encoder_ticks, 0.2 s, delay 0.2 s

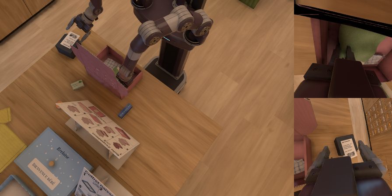R joints 28 18 38 117 -1 -37 -37, 441 -389 199, 63 -32 -71, 2 -90 43, 94. L joints -23 53 29 77 29 19 -4, 445 -17 31, 0 -17 -98, 0 -98 17, 23. Torso joints 805. Base. Camera 864 449 1355, -31 -20 -93, -63 78 4
2367,2249,2478,3376,2034,1624,1630,94,1781,2651,2376,2927,2380,2265,2003,23,805,0,0,2048

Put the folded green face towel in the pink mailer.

2367,2248,2479,3376,2034,1623,1630,94,1747,2673,2301,2959,2153,2292,2253,34,805,0,0,2048
